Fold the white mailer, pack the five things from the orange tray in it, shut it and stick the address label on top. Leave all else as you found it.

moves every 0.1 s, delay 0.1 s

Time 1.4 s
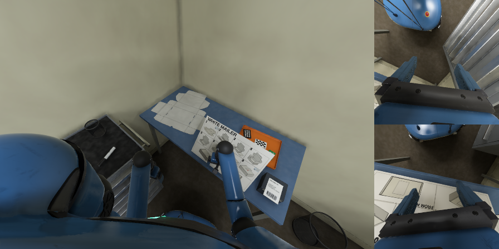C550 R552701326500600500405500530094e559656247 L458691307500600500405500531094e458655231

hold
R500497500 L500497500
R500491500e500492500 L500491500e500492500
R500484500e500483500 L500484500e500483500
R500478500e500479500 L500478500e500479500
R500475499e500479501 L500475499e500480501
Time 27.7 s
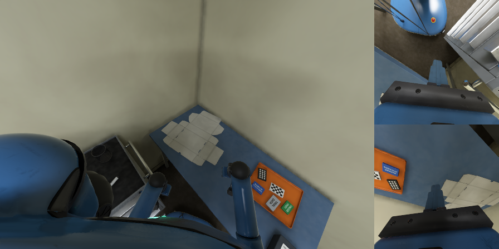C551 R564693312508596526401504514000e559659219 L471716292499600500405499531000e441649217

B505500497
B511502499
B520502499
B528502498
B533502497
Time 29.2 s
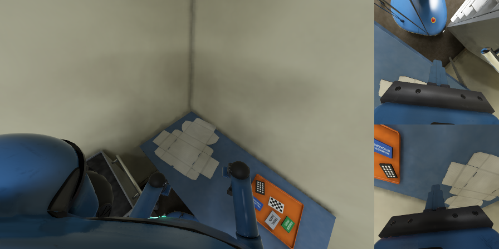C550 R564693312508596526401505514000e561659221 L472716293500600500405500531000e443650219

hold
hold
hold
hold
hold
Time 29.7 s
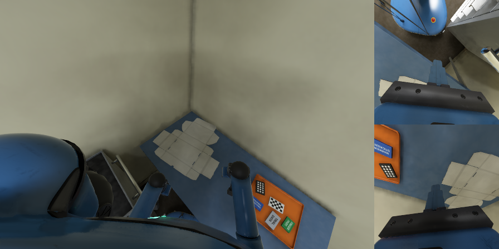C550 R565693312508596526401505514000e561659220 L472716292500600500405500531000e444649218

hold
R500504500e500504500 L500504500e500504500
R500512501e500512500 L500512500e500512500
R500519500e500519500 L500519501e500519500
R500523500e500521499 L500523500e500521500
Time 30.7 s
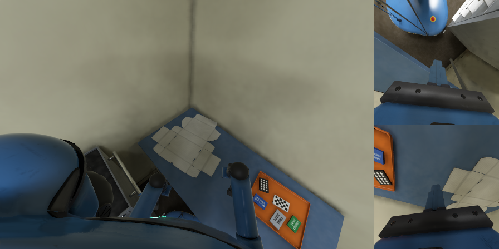C550 R565694312508596526401505514000e561658220 L472718293500600500405500531000e444648219

hold
hold
hold
hold
R499501500 L500500501
R494502502499502501500 L502500507500501500500
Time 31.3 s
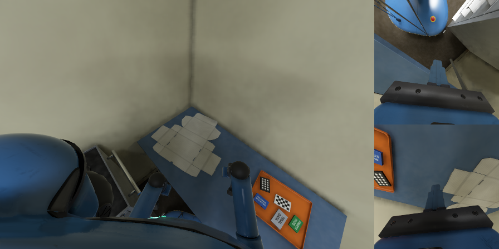C550 R565693312508596526401505514000e561659220 L472716293500600500405500531000e444649219

R486503504498504502500 L504499515500503499500
R474507508496508503500 L507498529500506499500
R463511511494512505500 L509497541499508499500
R458513513493513506500 L510496548499509498500
R458515513493514506500 L511496551499510498500
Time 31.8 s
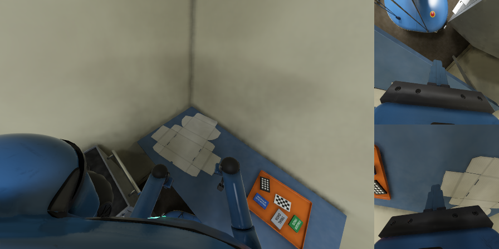C550 R553696316506598520403501526000e560659228 L475716305501600500408501538000e449654230

R462520512493515507500 L511496550499511498500
R466526509493514507500 L511496549500510498500
R473530507494512506500 L511496549500510498500
R480531506495510505500 L511495549500510498500
R488529503497507503500 L511495549500510498500
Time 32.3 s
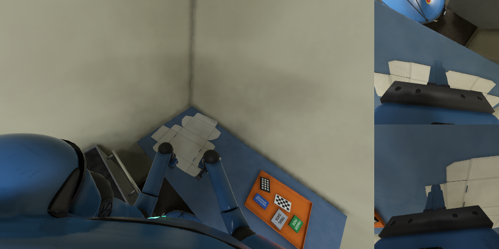C550 R533709321499600506414496550000e556657241 L481714333505600497417506556000e459659257

R495525501499503502500 L512497550500510498500
R499518500 L511498549500510498500
R500510500 L510498547500510498500
R500505499 L511498547500510498500
L511499545500509498500
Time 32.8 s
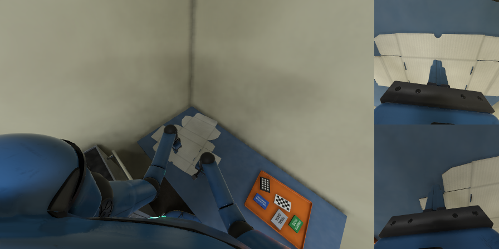C550 R530721322496600503417495556000e555656244 L487712360508600495430509571000e465654286

L509502541500508499500
L508506534500507499500
L505513522501505499500
L502518510
L500516502
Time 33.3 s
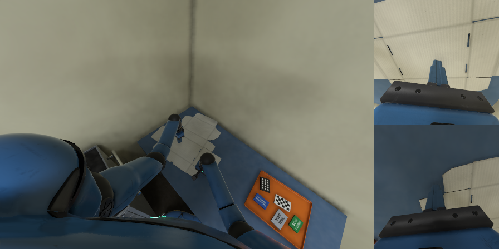C550 R530721322496600503417495556000e555656244 L492715381510599493442512580000e470641308

L500510500
L500504500
hold
hold
R499508501 L501509497
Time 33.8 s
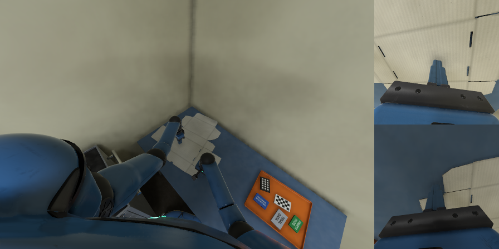C550 R530721322496600503417495556000e555656244 L492720382510599493442511581000e470640311

R498515502 L501517495
R497514502 L500516496
R496509503 L499511498
R495504503 L498509498
R495502503 L498512498
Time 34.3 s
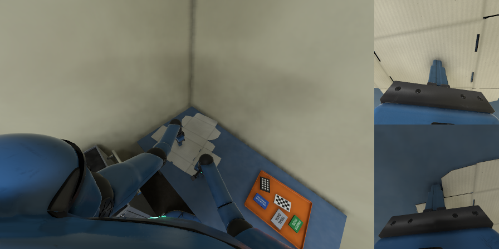C550 R529727323496600503417495556000e554656246 L492726381510599494442511581000e471639312

R496501504 L498513498
hold
L498513498499500499500
hold
hold
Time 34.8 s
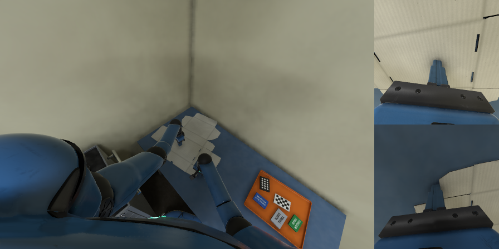C550 R527727325496600503417495556000e553656249 L492726382510599494442511581000e470638314

hold
R499500503 L499513497
R498500504 L499512496
R498499504
R498497504
R498493504501499502500
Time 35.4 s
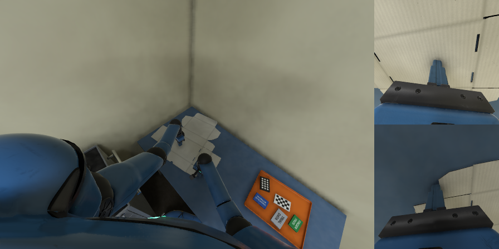C550 R527726325496600503417495556000e553656248 L492726381510599494442510581000e470639313

R497490504502499504500
R496488505504500506500
R494486507505500508500
R490483509506500509500
R485481512507500510500
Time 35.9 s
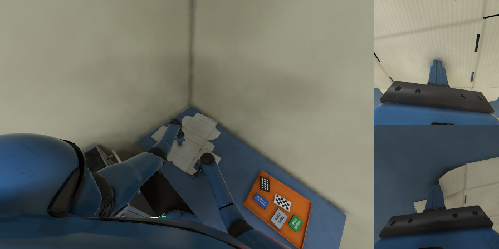C550 R526721325488599508418486555000e555656245 L492726382510599494442510581000e470639313

R479484516505500508500
R474488520
R469495524499500499500
R467505525497500495500
R467510525496500494500
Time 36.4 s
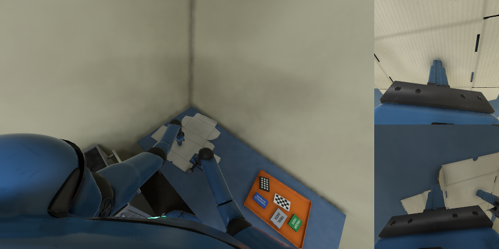C550 R515711333479597514420475554000e552655251 L492726383509599495442509581000e470639314

R470508522496500494500
R476515517496500494500
R481520514496500494500
R487522510496500495500
R492518507497500496500
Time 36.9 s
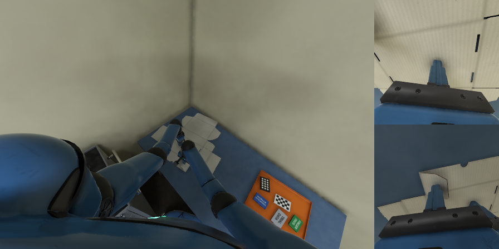C550 R501719343492600506417490556000e539644270 L492726382510599494442510581000e470639313

R495500503498500497500
R496480501499500498514
R501469499499500499509
R506464497499499499534 L499511496
R516467492499499498500 L499504496
